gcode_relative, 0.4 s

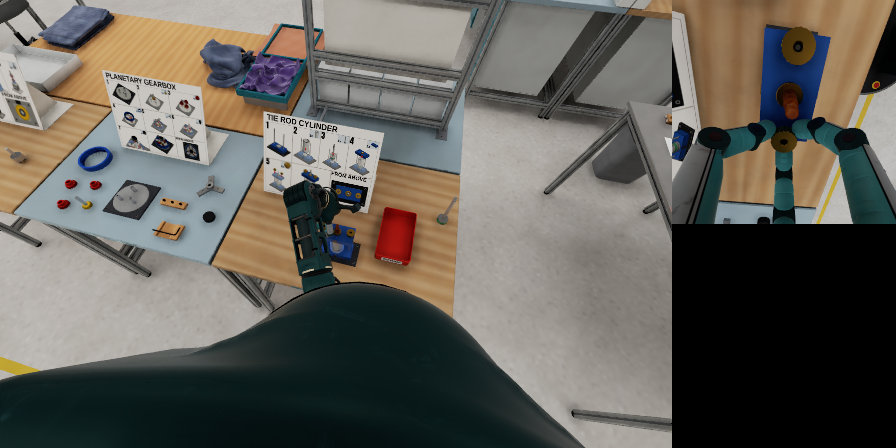R 504 141 958, -1 0 -100, -91 42 0, 20, tips 0 -18 152, 16 9 152, -16 9 152. Base. Camera 95 14 1720, 48 11 -87, 21 -98 0

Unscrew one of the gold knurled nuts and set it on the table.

G91 G1 X0.5 Y0.5 Z1.4 A0.2 B-0.2 C24.6 S4.9
M100 (thumb) 0.0 3.2 -1.4
M100 (index) -2.8 -1.7 -2.5
M100 (middle) 3.9 -2.0 -2.8
